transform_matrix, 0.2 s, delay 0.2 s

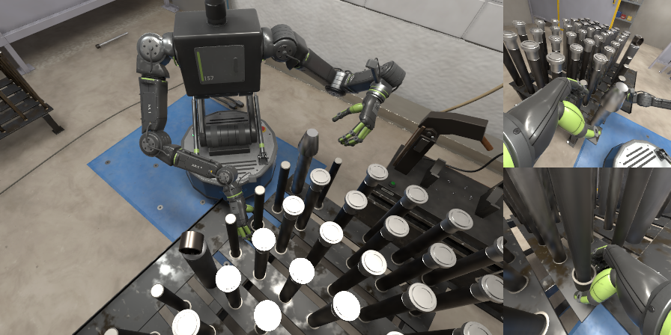R 540 78 32, 21 58 -79, 95 -32 1, 64, tips 15 7 124, 21 86 126, 4 86 125, -12 85 122, -27 86 109. L 357 366 328, -4 -73 -68, -100 4 1, 76, tips 15 -1 124, 21 -92 126, 4 -92 126, -13 -92 122, -28 -94 107. Camera 912 13 963, -56 7 -82, 11 99 0
right matrix: 0.245 0.947 0.205 0.540 0.753 -0.320 0.576 0.078 0.611 0.013 -0.791 0.032; gripper: 0.064; thumb: 0.015 0.007 0.124; index: 0.021 0.086 0.126; middle: 0.004 0.086 0.125; ring: -0.012 0.085 0.122; little: -0.027 0.086 0.109
left matrix: -0.020 -0.999 -0.039 0.357 -0.678 0.042 -0.734 0.366 0.735 0.012 -0.678 0.328; gripper: 0.076; thumb: 0.015 -0.001 0.124; index: 0.021 -0.092 0.126; middle: 0.004 -0.092 0.126; ring: -0.013 -0.092 0.122; little: -0.028 -0.094 0.107

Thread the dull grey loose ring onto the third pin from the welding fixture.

right matrix: 0.246 0.947 0.205 0.526 0.752 -0.320 0.576 0.036 0.611 0.013 -0.791 0.046; gripper: 0.074; thumb: 0.015 0.002 0.124; index: 0.021 0.091 0.126; middle: 0.004 0.091 0.125; ring: -0.012 0.091 0.122; little: -0.028 0.092 0.108
left matrix: -0.019 -0.999 -0.039 0.357 -0.678 0.042 -0.734 0.366 0.735 0.013 -0.678 0.328; gripper: 0.075; thumb: 0.015 -0.002 0.125; little: -0.028 -0.094 0.108
